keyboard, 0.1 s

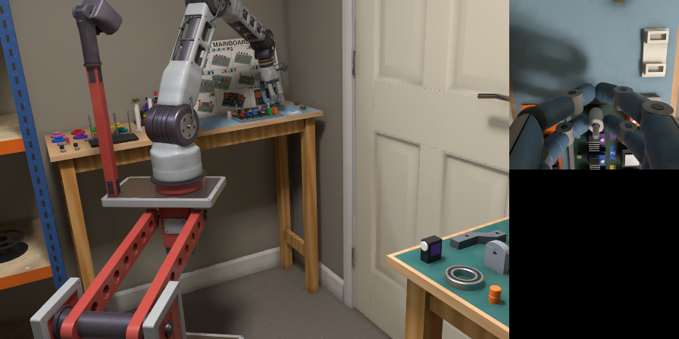R 52 377 1978, 13 99 7, 42 0 -91, 0, tips 18 -5 146, 18 8 146, -18 15 147, -18 -12 147. Base. Camera 1272, -2 32 95, 100 6 0

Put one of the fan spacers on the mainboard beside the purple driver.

> z15 thumb 0 -7 1 index 0 6 1 middle 0 3 1 ring 0 -5 1
